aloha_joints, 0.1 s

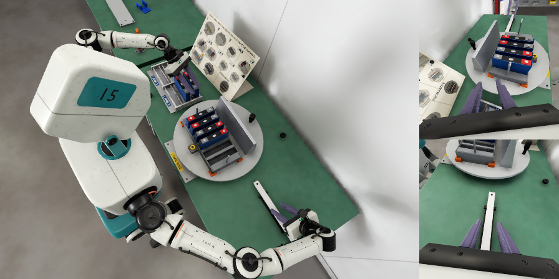R joints 87 64 -100 46 -47 88 -106, 495 -477 72, 7 57 -82, 99 -11 0, 44. L joints 104 66 -103 100 -57 56 -45, 514 202 179, 24 -62 -75, -94 -34 -1, 40. Torso joints 321. Base. Camera 106 -384 1096, 30 31 -90, 81 -59 6
[1.816, 1.144, -1.799, 1.754, -0.994, 0.972, -0.781, 0.31, 1.516, 1.117, -1.748, 0.802, -0.828, 1.542, -1.849, 0.34, 0.321, 0.000, 0.000, 0.000]

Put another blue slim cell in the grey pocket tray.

[1.738, 1.137, -1.756, 1.575, -0.880, 1.147, -1.107, 0.31, 1.516, 1.117, -1.749, 0.802, -0.828, 1.542, -1.849, 0.34, 0.321, 0.000, 0.000, 0.000]
